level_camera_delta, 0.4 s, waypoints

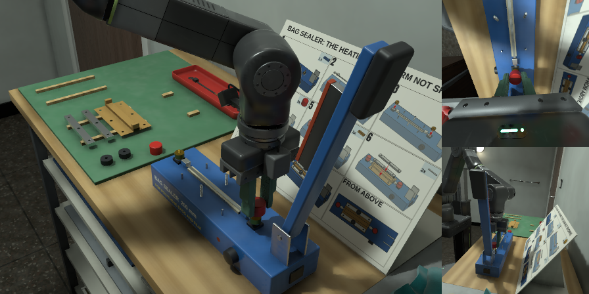R 59 469 550, 0 100 0, 80 0 60, 26. Base. Camera 571, 0 55 83, 100 -1 0

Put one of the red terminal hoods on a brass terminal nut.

R499503501500500500474 B500500500
